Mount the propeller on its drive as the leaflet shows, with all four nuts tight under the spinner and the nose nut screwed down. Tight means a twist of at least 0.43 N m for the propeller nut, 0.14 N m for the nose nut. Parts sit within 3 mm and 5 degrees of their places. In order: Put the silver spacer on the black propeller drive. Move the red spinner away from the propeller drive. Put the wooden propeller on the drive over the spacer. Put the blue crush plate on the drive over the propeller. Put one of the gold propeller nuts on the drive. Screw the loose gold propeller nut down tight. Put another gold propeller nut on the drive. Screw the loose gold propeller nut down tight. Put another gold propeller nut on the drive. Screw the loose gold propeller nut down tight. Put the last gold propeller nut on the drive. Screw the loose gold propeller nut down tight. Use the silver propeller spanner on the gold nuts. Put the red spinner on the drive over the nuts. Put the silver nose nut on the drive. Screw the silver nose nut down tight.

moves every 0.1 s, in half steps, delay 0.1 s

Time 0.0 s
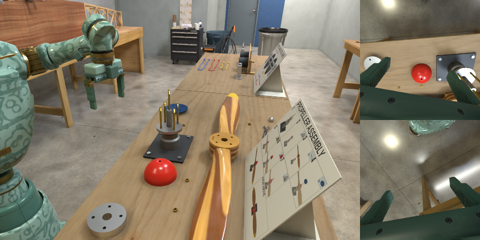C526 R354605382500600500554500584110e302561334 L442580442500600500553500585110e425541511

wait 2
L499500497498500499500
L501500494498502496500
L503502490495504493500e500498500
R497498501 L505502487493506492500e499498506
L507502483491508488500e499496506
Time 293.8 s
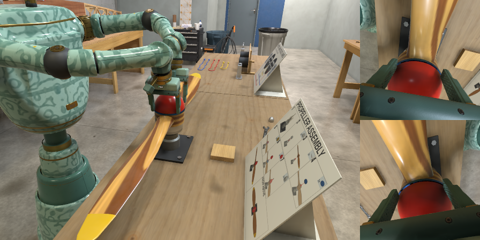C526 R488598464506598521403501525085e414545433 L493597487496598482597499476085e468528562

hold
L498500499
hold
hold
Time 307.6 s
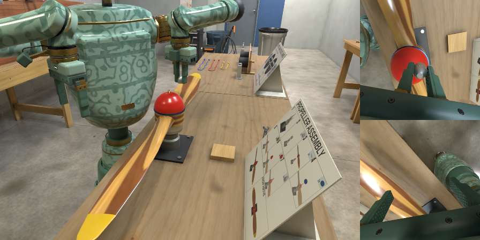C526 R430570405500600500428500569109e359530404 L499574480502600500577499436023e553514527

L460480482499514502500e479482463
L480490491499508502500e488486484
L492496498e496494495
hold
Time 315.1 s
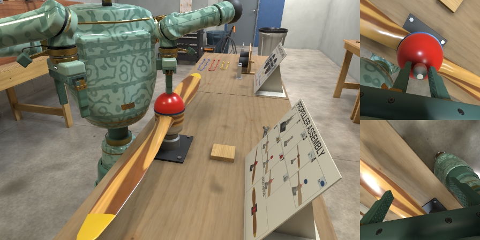C526 R430570405500600500428500569109e359530404 L490583475500600500521500402033e549515516

L499500502500426500500
L499500502500472500500
L499500502
hold
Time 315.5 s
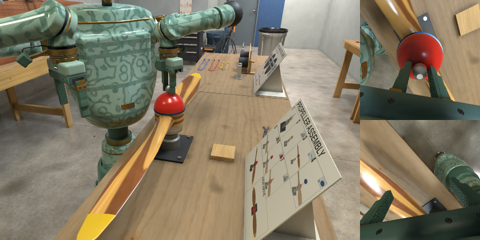C526 R430570405500600500428500569109e359530404 L490583476500600500561500421033e550518516

L500498500500508500483
L500498500500550500500
L500500500500596500500e493478501
L500500500500620500500
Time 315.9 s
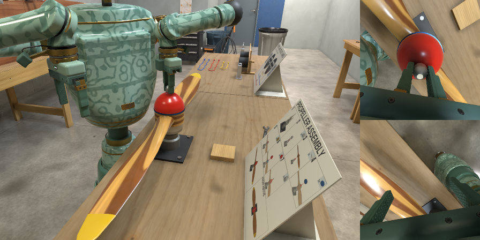C526 R430570405500600500428500569109e359530404 L490583476500600500541500409025e550517516

L500500500501624498500
L500500500501626498500
L499500502500624500500
L499500502500626500500
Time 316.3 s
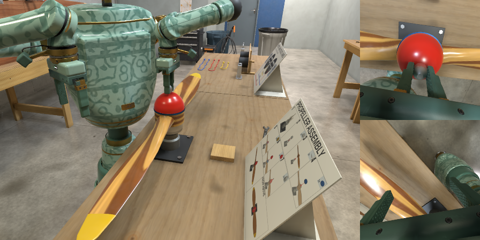C526 R430570405500600500428500569109e359530404 L490583476500600500455500411025e548513516

L500500500500624500500
L500500500500624500500e493482501
L500500500500624500500
L500500500500626500500
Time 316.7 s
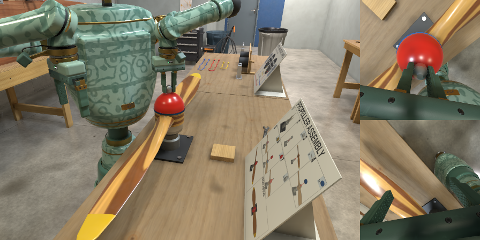C526 R430570405500600500428500569109e359530404 L490583476500600500402500479025e547510516

L500500500500626500500
L500500500500626500500
L500500500500626500500
L500500500500624500500e491482500
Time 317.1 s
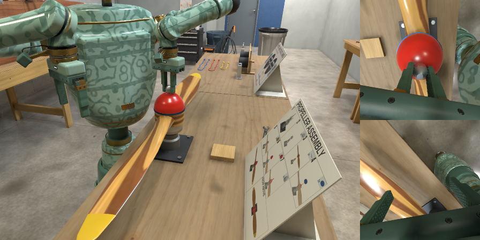C526 R430570405500600500428500569109e359530404 L490583476500600500423500564025e546507516

L500500500500624500500
L500500500500626500500
L500500500500626500500
L500500500500624500500
